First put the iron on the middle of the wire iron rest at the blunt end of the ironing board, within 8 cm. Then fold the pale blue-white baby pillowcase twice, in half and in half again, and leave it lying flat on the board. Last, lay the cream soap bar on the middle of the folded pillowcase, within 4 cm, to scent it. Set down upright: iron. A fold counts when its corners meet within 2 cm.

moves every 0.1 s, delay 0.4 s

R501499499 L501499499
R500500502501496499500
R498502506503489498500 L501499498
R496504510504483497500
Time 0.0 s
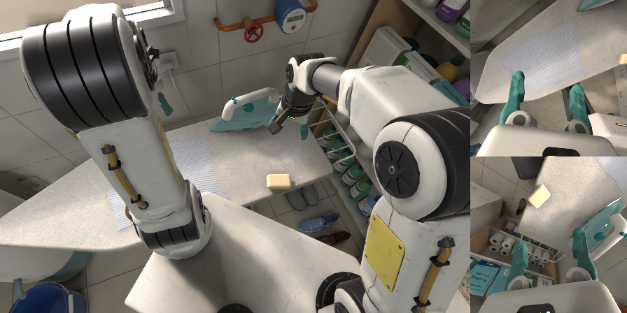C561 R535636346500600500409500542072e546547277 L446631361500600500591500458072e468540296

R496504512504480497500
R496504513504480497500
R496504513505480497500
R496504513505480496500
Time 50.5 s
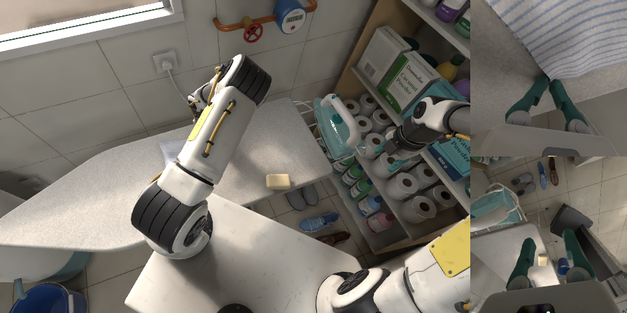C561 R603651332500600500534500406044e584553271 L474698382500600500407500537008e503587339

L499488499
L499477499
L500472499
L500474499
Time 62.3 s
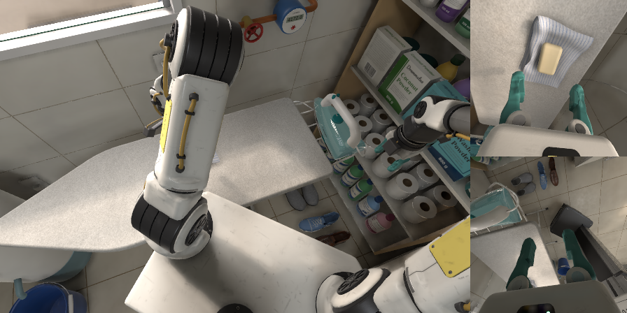C561 R603651332500600500534500406044e584553271 L457668361500600500461500592072e490555323

L534501527
L529500523
L523500517
L513500510
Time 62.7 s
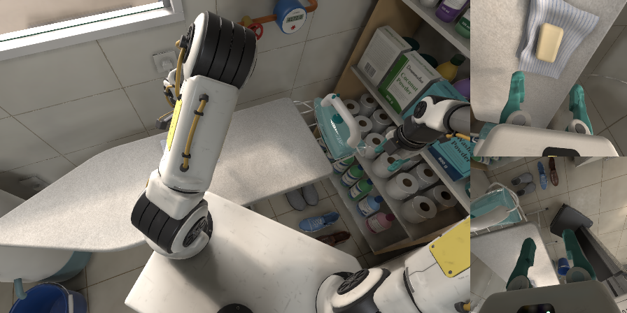C561 R603651332500600500534500406044e584553271 L466668369500600500460500592072e495558324

hold
L500499500
hold
hold
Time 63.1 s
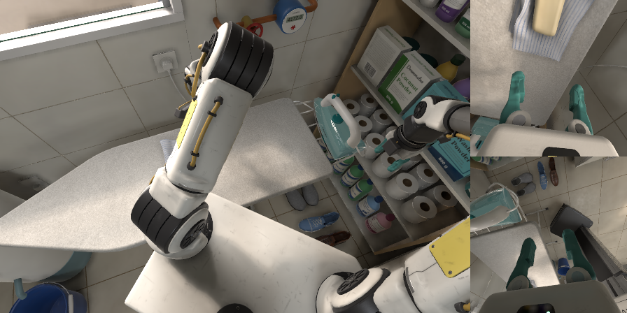C561 R603651332500600500534500406044e584552271 L478669378500600499461500592072e501563325

hold
hold
hold
hold
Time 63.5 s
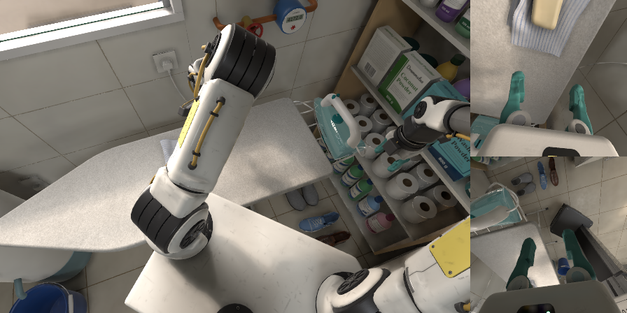C561 R603651332500600500534500406044e584552271 L479669379500600500461500592072e501563326

hold
hold
hold
hold
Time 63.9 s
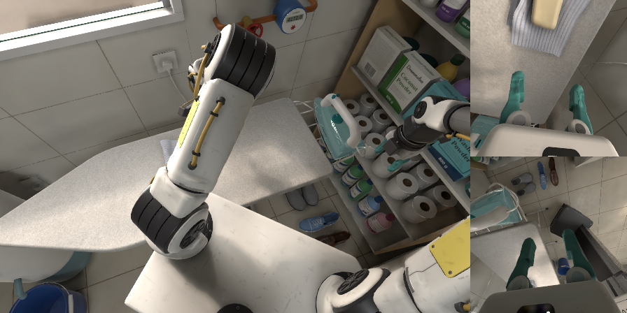C561 R603651332500600500534500406044e584552271 L479669379500600500461500592072e501563326

hold
hold
hold
hold
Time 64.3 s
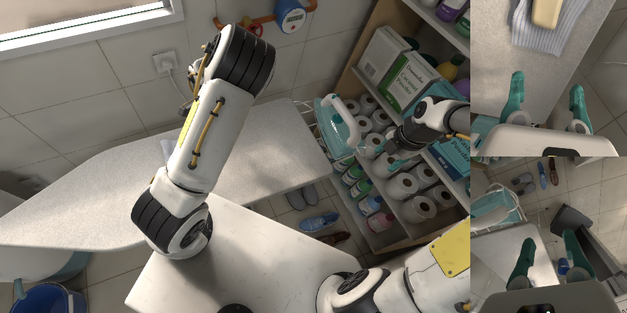C561 R603651332500600500534500406044e584552271 L479669379500600500461500592072e501563326

done
